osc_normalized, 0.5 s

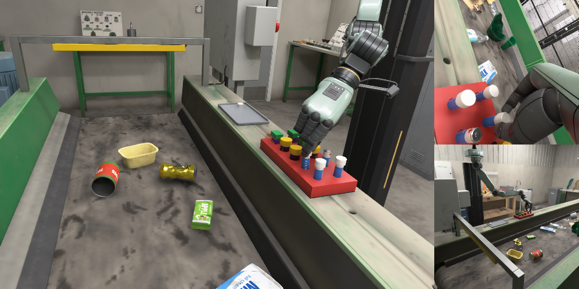R 572 478 283, 18 -22 -96, 82 57 2, 7, tips 19 38 149, 21 75 150, 8 54 75, -14 52 67. Base. Camera 997 1055 590, -29 -86 -41, -95 30 5

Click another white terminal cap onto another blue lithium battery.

[0.000, 0.000, 0.007, 0.000, 0.000, 0.000, 1.00, 0.000, -0.007, 0.000, 0.001, 0.008, 0.000, 0.000, -0.008, 0.018, 0.000, -0.012, 0.022, 0.000, 0.000, 0.000]
